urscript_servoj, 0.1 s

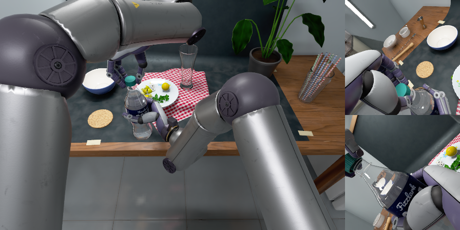R joints -29 65 114 -20 -73 78, 538 195 136, 4 100 0, 100 -4 -3, 39, tips 16 28 135, 26 86 137, 5 80 136, -15 84 133. L joints -30 41 78 -47 93 124, 546 164 259, -4 -2 -100, -11 -99 3, 23, tips 17 -35 136, 24 -73 138, 5 -77 138, -13 -70 134. Camera 74 13 635, 67 5 -74, 7 -100 -1
servoj([-0.5043, 1.1405, 1.9907, -0.3484, -1.2779, 1.3690]) # right
rq_move(161) # right
set_thumb([0.016, 0.028, 0.135]) # right
set_index([0.026, 0.086, 0.137]) # right
set_middle([0.005, 0.080, 0.136]) # right
set_ring([-0.015, 0.084, 0.133]) # right
servoj([-0.5158, 0.7208, 1.3570, -0.8221, 1.6295, 2.1622]) # left
rq_move(200) # left
set_thumb([0.017, -0.035, 0.136]) # left
set_index([0.024, -0.073, 0.138]) # left
set_middle([0.005, -0.077, 0.138]) # left
set_ring([-0.013, -0.070, 0.134]) # left

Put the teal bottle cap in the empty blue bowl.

servoj([-0.5019, 1.1420, 1.9912, -0.3493, -1.2801, 1.3727]) # right
rq_move(197) # right
set_thumb([0.019, 0.051, 0.130]) # right
set_index([0.027, 0.068, 0.134]) # right
set_middle([0.005, 0.076, 0.135]) # right
set_ring([-0.018, 0.080, 0.133]) # right
servoj([-0.5010, 0.8124, 1.1754, -0.7538, 1.7959, 2.2752]) # left
rq_move(235) # left
set_thumb([0.019, -0.059, 0.127]) # left
set_index([0.024, -0.058, 0.133]) # left
set_middle([0.005, -0.068, 0.135]) # left
